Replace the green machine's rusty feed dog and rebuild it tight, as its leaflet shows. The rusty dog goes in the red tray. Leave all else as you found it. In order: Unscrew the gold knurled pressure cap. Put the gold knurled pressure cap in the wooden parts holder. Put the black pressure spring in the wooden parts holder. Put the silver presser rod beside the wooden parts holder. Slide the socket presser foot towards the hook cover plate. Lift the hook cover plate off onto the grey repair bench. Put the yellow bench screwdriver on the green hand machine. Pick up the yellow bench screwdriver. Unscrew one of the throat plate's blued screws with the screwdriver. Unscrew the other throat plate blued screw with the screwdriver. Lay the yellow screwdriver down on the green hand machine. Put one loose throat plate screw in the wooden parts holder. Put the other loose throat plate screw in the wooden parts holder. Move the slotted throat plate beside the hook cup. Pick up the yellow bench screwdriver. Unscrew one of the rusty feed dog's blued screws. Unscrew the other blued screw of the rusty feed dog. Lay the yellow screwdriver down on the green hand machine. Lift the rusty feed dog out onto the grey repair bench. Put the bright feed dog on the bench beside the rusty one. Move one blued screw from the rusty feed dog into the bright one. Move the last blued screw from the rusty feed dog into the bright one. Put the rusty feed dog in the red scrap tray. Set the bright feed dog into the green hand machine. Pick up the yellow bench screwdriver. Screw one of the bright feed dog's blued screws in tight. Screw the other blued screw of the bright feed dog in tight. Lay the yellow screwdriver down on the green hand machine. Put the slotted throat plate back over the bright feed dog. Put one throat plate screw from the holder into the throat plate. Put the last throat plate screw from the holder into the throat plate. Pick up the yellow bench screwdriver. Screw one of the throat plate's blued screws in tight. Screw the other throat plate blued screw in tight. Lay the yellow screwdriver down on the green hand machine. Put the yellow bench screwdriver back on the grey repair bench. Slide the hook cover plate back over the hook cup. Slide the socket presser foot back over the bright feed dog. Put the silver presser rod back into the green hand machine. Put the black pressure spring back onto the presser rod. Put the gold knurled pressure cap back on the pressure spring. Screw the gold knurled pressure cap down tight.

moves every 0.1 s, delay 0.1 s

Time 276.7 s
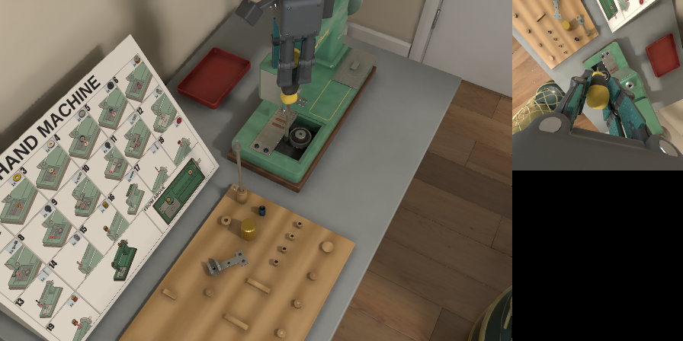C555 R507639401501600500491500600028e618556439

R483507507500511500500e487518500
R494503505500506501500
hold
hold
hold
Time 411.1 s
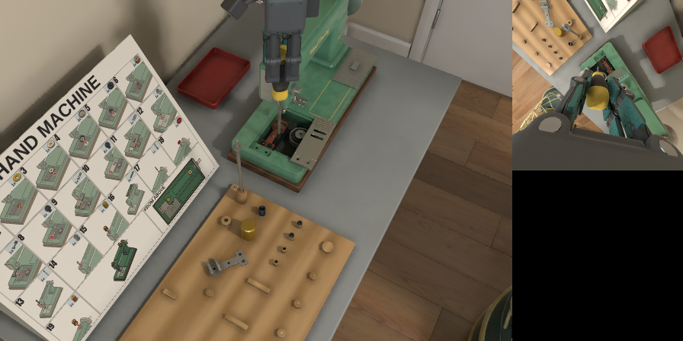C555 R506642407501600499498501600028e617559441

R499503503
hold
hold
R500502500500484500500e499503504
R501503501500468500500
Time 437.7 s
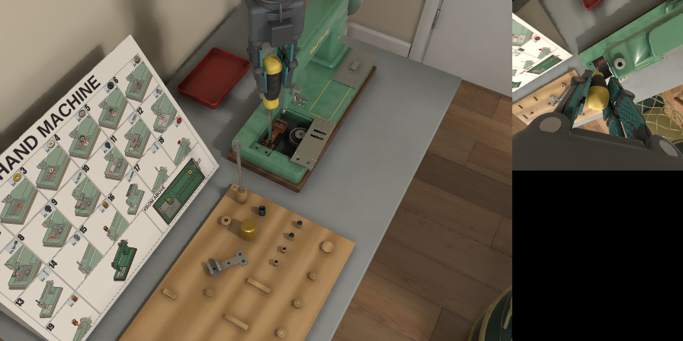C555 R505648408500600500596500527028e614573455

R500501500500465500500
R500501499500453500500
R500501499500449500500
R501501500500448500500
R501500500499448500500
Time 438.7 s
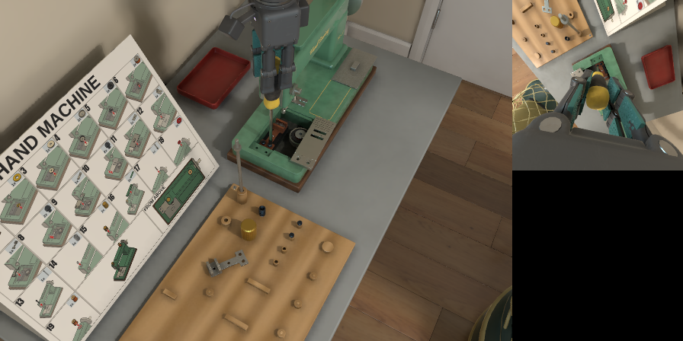C555 R505649408501600501454500589028e611588463

R500500500499450500500
R500500500499450500500
R500500500499451500500
R501500499500451500500
R501500499500450500500
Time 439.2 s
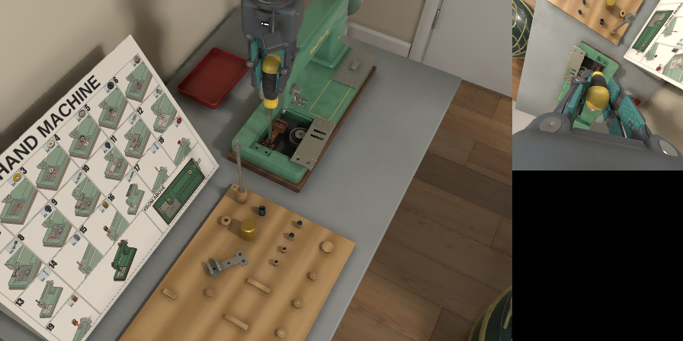C555 R505649409500600501401500513028e610593465

R500499499499457500500
R500496500499480499500
R500494500500506499500
R501494499500530499500
R501497498500544500500
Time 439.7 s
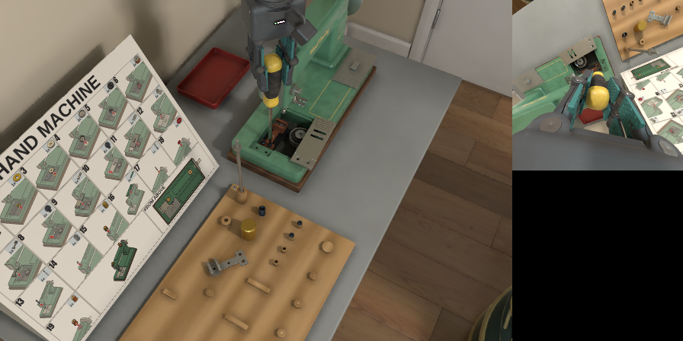C555 R505647408500600500402500479028e610593465

R500499499500550500500
R500499500500550500500
R500499499500550500500
R501499499500550500500
R501499500500550499500
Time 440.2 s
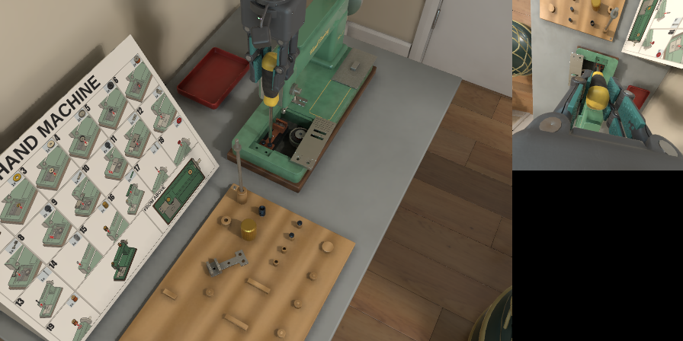C555 R505647408500600500426500568028e611587463

R501499500500550499500
R500500499500550500500
R500499499500550500500
R501499499500551500500
R500499500500551500500
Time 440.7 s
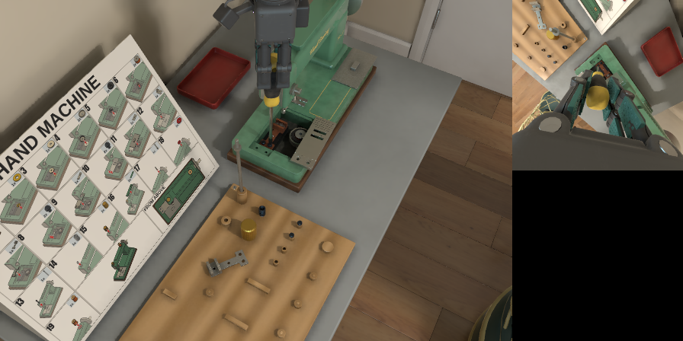C555 R505647408500600500514500599028e612581461

R500499499500550500500
R500500499500550499500
R500499499500546499500
R500499499500538500500
R501499500500528500500
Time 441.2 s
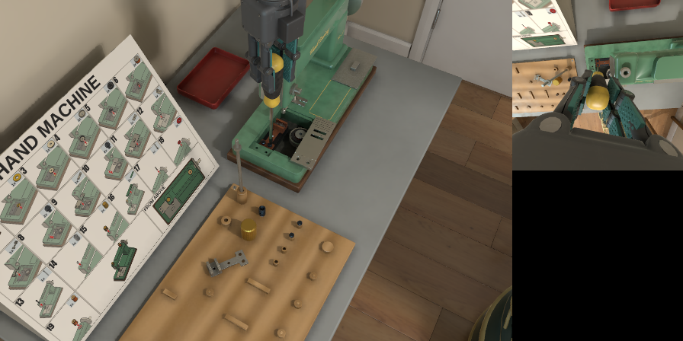C555 R505647408500600499587500549028e614575457

R500499500500517500500
R500500500500509500500
hold
hold
hold
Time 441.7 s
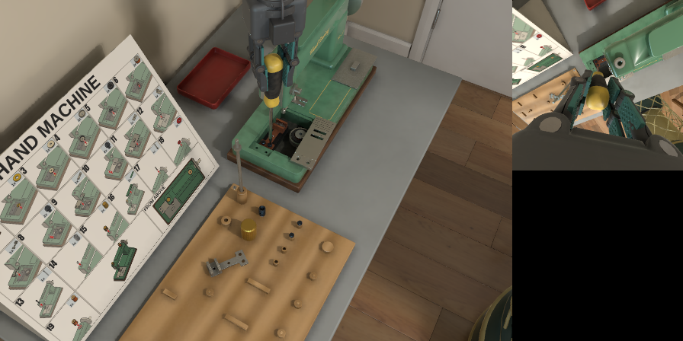C555 R505647408500600499596500527028e614574456

R500501500500504500500
R500502500500507500500
R500502500
R500502500501499500500
R500502500500491500500
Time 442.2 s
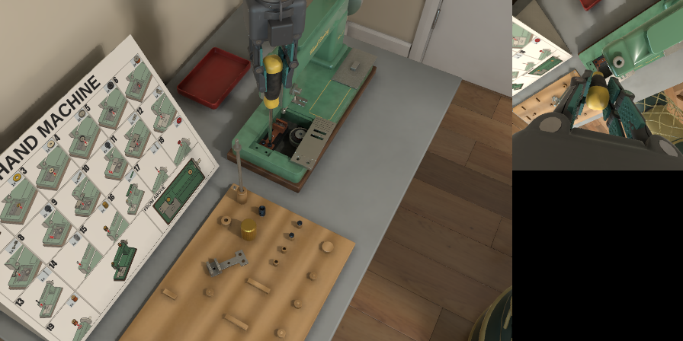C555 R505648408500600500598500522028e614574456

R500502500500480500500
R500501500500466500500
R500500500500455500500
R500500500500451500500
R501500500499449501500
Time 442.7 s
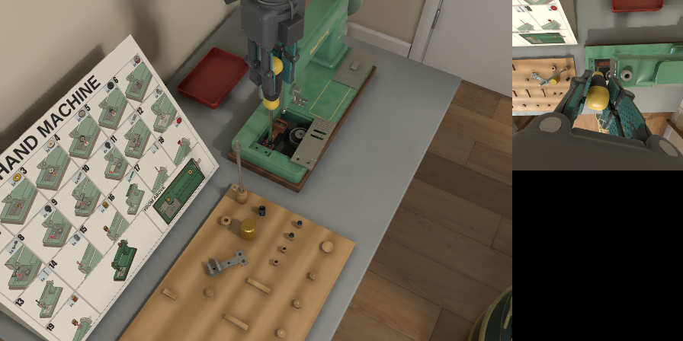C555 R505649408500600500569500572028e613578458

R501500501499450501500
R500500500499449500500
R500500500500449500500
R500500500500449500500
R500500500499449500500
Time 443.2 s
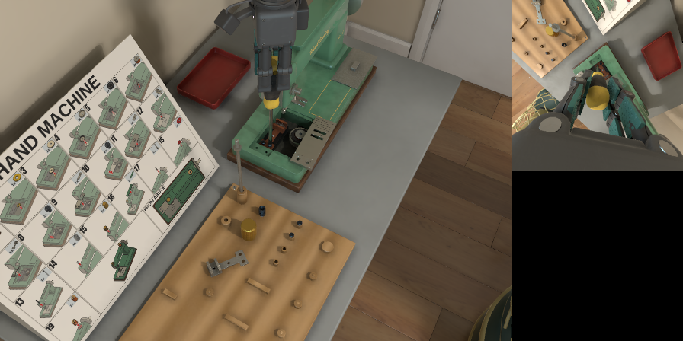C555 R505649408500600501469499595028e611586462

R500500500499450500500
R500500500499449500500
R501500500500450500500
R500500499500449500500
R500500500500449500500
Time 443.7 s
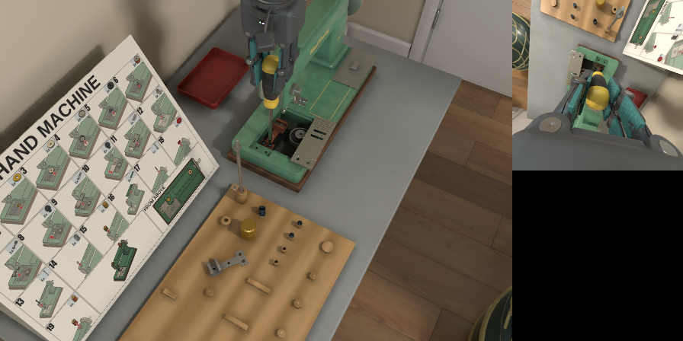C555 R505648408500600501404500527028e611591465

R500500499500449500500
R500500499499453500500
R500497500499475500500
R501495500500501499500
R501494499500526499500
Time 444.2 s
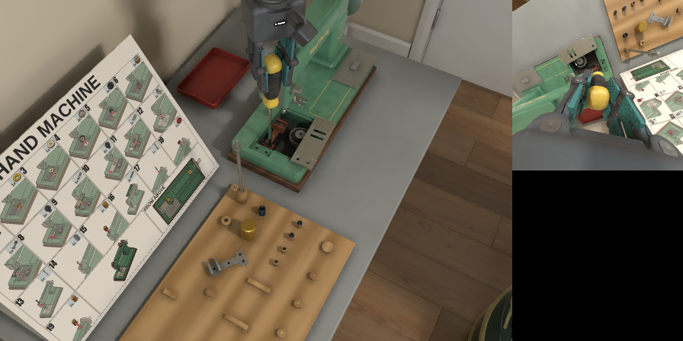C555 R505648408500600500405500468028e610594466

R500496498500543500500
R500498499500549500500
R501499500500550500500
R500499500500550500500
R500499499500550500500
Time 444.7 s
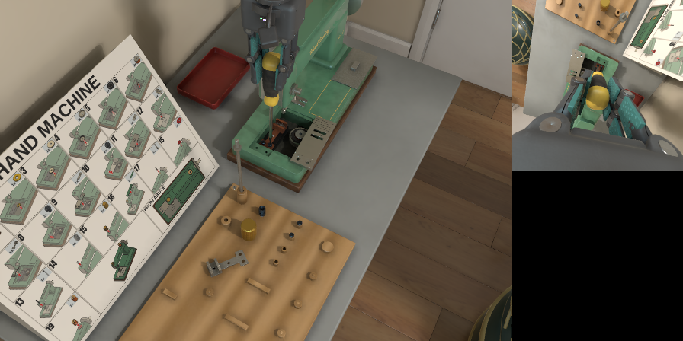C555 R505647408500600500417500556028e611589464

R501499499500551499500
R501499499500551499500
R500500500500550500500
R500499500500550500500
R501499499500550500500e502492497
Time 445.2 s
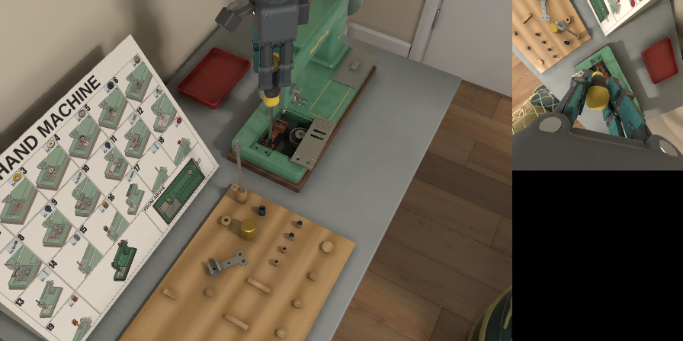C555 R505647408500600500500500600028e612583461

R500499499500550500500
R500499499500550499500
R501499499500550499500
R501500499500548500500
R500499500500541500500
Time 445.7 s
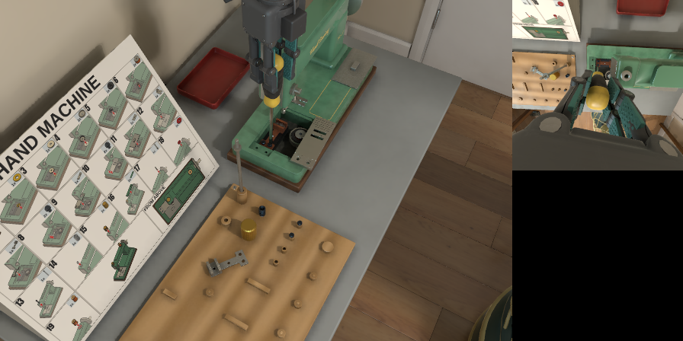C555 R505647408500600499582500557028e613577458

R500499500500530500500
R500500499500519500500
R500499499500510500500
R500499500500504500500
hold
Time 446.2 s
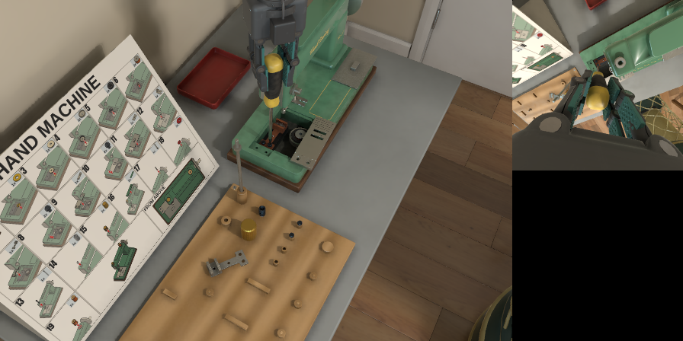C555 R505647408500600499596501527028e614575457

hold
hold
R500501500500502500500
R500502501500503500500
R500503500500502500500
R500502500500499500500
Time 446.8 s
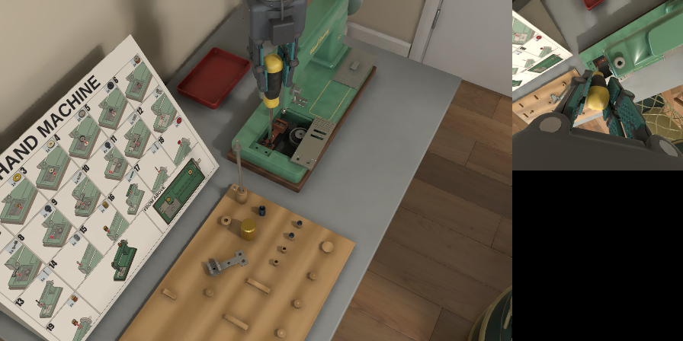C555 R505647408500600499597501524028e614575457

R501502500501491500500
R501502500501480500500
R500502500500465500500
R500502501500453500500
R500502501500449500500
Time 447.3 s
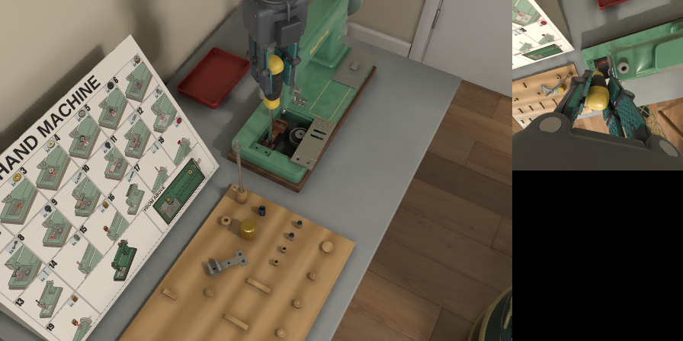C555 R505648408500600500580500560028e613579459

R500502500500447500500
R500502500500448500500e496520510
R500502500500449500500
R500502501499450500500
R501502500499449500500
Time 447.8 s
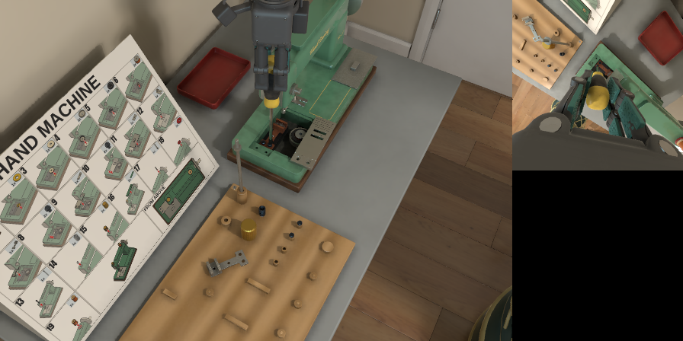C555 R505648408500600501494499600028e611587463

R501502500500449500500
R500502500500450500500
R500502500499450500500
R500502500499450500500
R500502500500449500500
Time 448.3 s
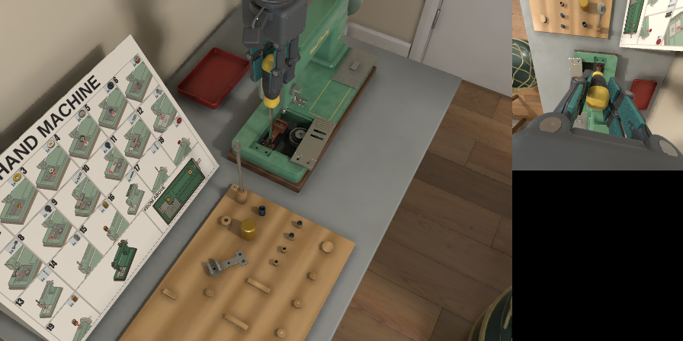C555 R505648408500600500415499552028e611592465

R499502500500449499500
R499502500500450499500
R500501500500455500500
R501499500
R500496500499503499500
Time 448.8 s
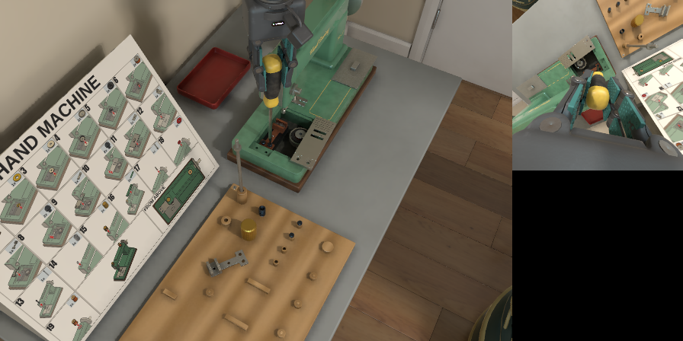C555 R505648408499600501405500467028e610595466

R500495499499527499500
R501496499500543500500
R501497499501550500500
R500499499500550500500
R500500499500550499500
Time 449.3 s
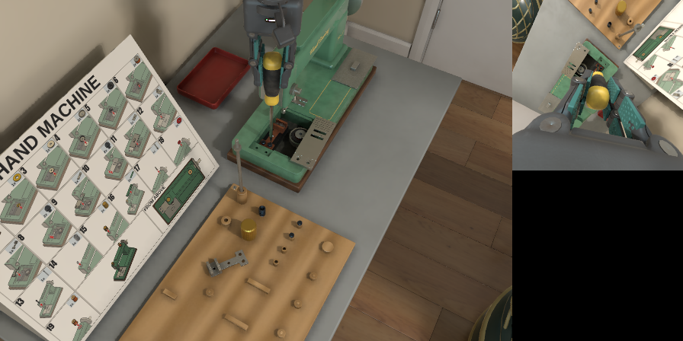C555 R505646408500600500403500524028e610592465

R501499500500550499500
R501499499500550500500
R500499499500550500500
R500499499500550500500e502493498
R500500499500550500500
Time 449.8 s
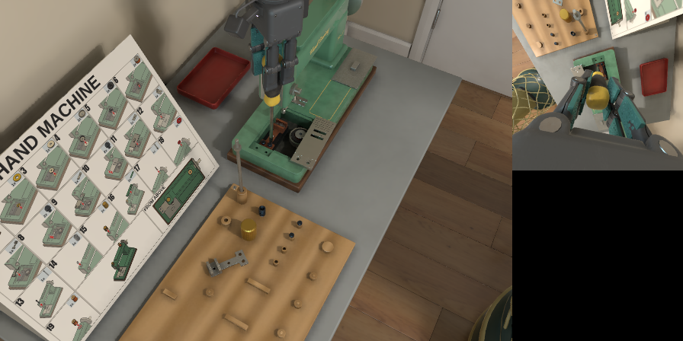C555 R505646408500600500474500596028e611586463

R501500500500550500500
R501499499500550499500
R500499499500550499500
R500500499500550500500
R500499499500547500500
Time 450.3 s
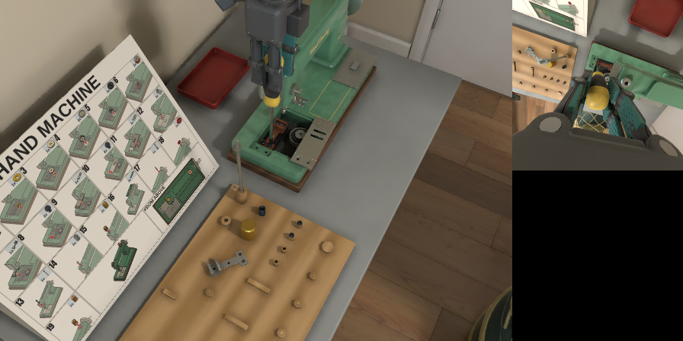C555 R505647408500600499565500576028e613580460

R501499499500539500500
R500499499500529500500
R500499500500518500500
R500500500500510499500
hold
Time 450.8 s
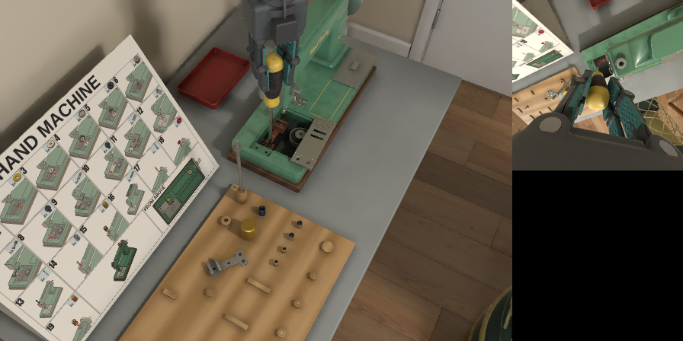C555 R505647408500600499596500529028e613577458

hold
hold
R500500501500513500500
R500501501500525500500
R500501501501524500500
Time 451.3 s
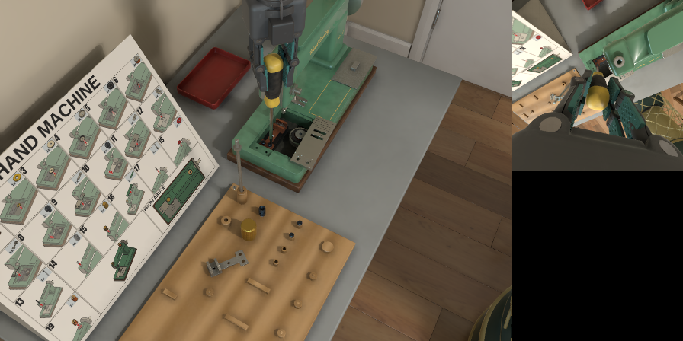C555 R505647408500600499599500513028e614575457

R500500500501517500500
R500499500500511500500
R500500500500506500500
R500501500
R500502499500499500500
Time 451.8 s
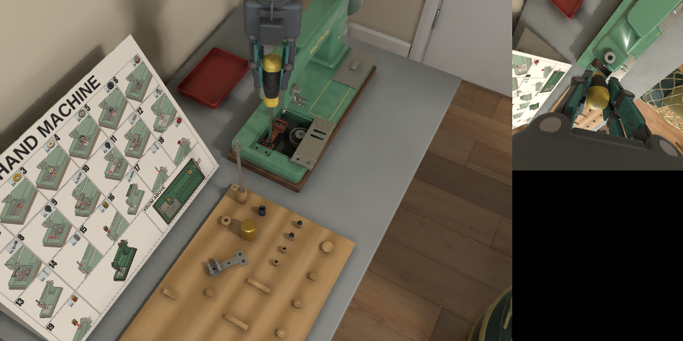C555 R505647408500600500599500489028e614574456

R500502499500491500500
R500502500500480500500
R500502500499466500500
R500502500499455500500
R501502500500449500500
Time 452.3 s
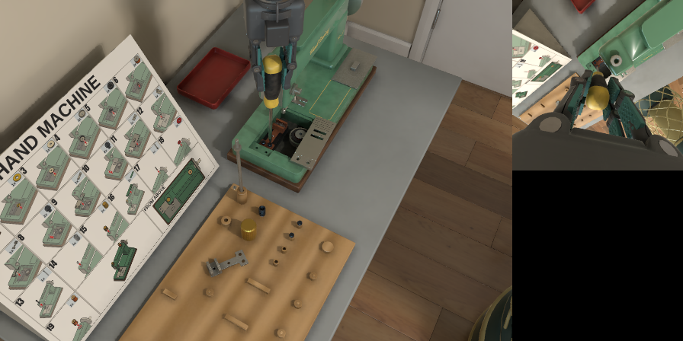C555 R505648408500600500596500528028e613578458

R501500500500448501500
R501500500500449500500
R500500500499449500500
R500500501499450500500
R500500500500450500500
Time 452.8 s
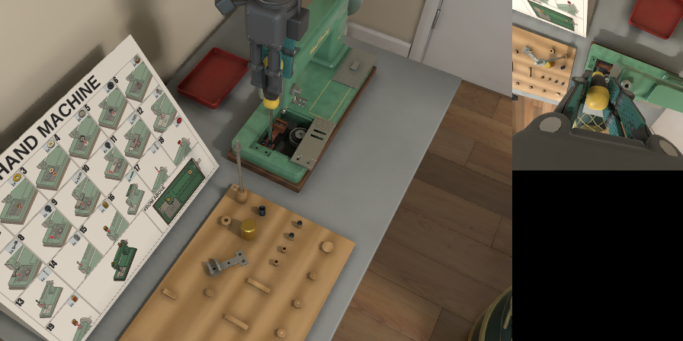C555 R505648408500600500529500596028e612585462

R500500500500449500500e497519508
R500500501500449500500
R500500501499450500500
R501500500499449500500
R501500499500449500500
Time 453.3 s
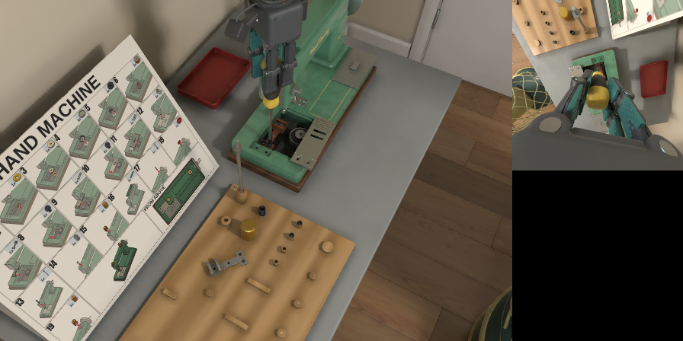C555 R505648409500600500437500578028e610592465

R500500500500449500500
R500500500500449500500
R500500500500449500500
R500500500500450500500
R500499500500461500500
